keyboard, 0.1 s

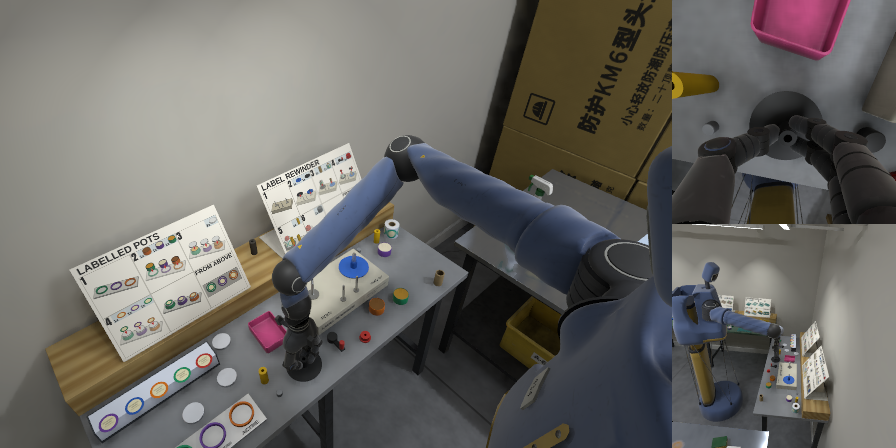R -100 1121 665, 0 100 0, 62 0 78, 11, tips 0 -16 176, 15 16 178, -15 19 178. Base. Camera 1155, 0 66 75, 100 0 0

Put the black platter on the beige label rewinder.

> r11 w1 x11 middle 0 -1 0
